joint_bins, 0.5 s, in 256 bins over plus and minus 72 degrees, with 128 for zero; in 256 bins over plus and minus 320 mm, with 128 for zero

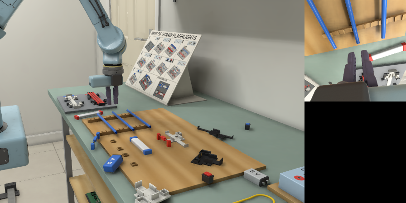R joints -30 36 -27 124 27 32 59, 471 67 61, 0 0 -100, -100 2 0, 11. Torso joints 526. Base. Camera 154 -877 333, 42 87 -27, 90 -44 0

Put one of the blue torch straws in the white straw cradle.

145 122 132 141 131 118 112 79 128 128 128 128
